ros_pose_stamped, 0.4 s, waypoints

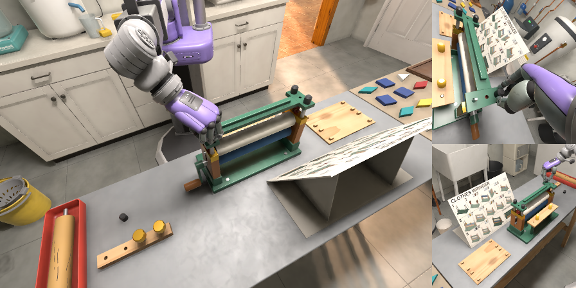R 671 204 243, -3 2 -100, 37 93 0, 11, tips 15 35 122, 25 64 123, 6 57 123, -8 30 70, -17 31 62. Base. Camera 991 240 586, -65 -4 -76, 2 100 -7
pose: {position: {x: 0.6712, y: 0.2041, z: 0.2426}, orientation: {x: -0.188, y: -0.982, z: -0.005, w: 0.017}}
gripper: {position: 0.0105}
thumb: {thumb_x: 0.0153, thumb_y: 0.0347, thumb_z: 0.1225}
index: {index_x: 0.0246, index_y: 0.0636, index_z: 0.1230}
middle: {middle_x: 0.0063, middle_y: 0.0569, middle_z: 0.1229}
ring: {ring_x: -0.0081, ring_y: 0.0295, ring_z: 0.0698}
little: {little_x: -0.0173, little_y: 0.0306, little_z: 0.0620}
base: {forward: 0.0000, left: 0.0000, turn_left: 0.000}

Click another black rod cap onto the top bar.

pose: {position: {x: 0.6715, y: 0.2037, z: 0.2425}, orientation: {x: -0.188, y: -0.982, z: -0.005, w: 0.017}}
gripper: {position: 0.0160}
thumb: {thumb_x: 0.0152, thumb_y: 0.0316, thumb_z: 0.1226}
index: {index_x: 0.0249, index_y: 0.0672, index_z: 0.1233}
middle: {middle_x: 0.0063, middle_y: 0.0605, middle_z: 0.1230}
ring: {ring_x: -0.0083, ring_y: 0.0297, ring_z: 0.0701}
little: {little_x: -0.0172, little_y: 0.0304, little_z: 0.0616}
